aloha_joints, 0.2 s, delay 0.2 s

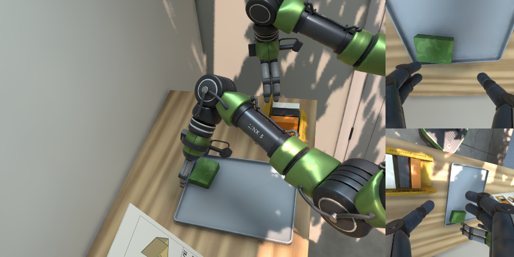R joints -21 44 70 -14 -109 -119, 632 21 198, -33 30 -89, -62 64 45, 51, tips 0 -35 145, 12 34 146, -12 34 146. L joints -3 31 73 -44 -104 -71, 683 277 93, 26 10 -96, -35 94 0, 94, tips 0 56 146, 12 -55 146, -12 -55 147. Torso joints 685. Base. Camera 219 551 774, 59 -38 -71, -67 -73 -16
[-0.058, 0.541, 1.274, -0.765, -1.813, -1.242, 0.74, 0.000, 0.056, 0.146, 0.012, -0.055, 0.146, -0.012, -0.055, 0.147, -0.361, 0.776, 1.218, -0.237, -1.906, -2.079, 0.41, 0.000, -0.035, 0.145, 0.012, 0.034, 0.146, -0.012, 0.034, 0.146, 0.685, 0.000, 0.000, 0.000]

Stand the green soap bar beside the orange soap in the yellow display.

[-0.133, 0.517, 1.288, -0.766, -1.854, -1.187, 0.74, 0.000, 0.057, 0.146, 0.012, -0.055, 0.146, -0.012, -0.055, 0.147, -0.313, 0.898, 1.014, -0.007, -1.903, -2.123, 0.41, 0.000, -0.035, 0.145, 0.012, 0.034, 0.146, -0.012, 0.034, 0.146, 0.685, 0.000, 0.000, 0.000]
